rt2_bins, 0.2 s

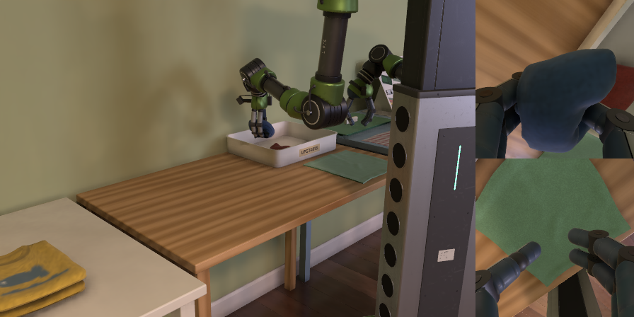R 431 -27 162, 0 0 -100, -13 -99 0, 27, tips 0 -22 146, 12 21 146, -12 21 146. L 484 325 131, -1 1 -100, 85 -53 -1, 2, tips 0 7 142, 12 -11 146, -12 -12 146. Base. Camera -1176 753 589, 93 -19 -31, -21 -98 -1

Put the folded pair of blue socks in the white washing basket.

0 128 128 128 128 128 128 200 128 128 128 128 128 128 128 128 128 147 97 128 128 128 113 255 128 128 128 128 128 128 128 128 128 128 128 128
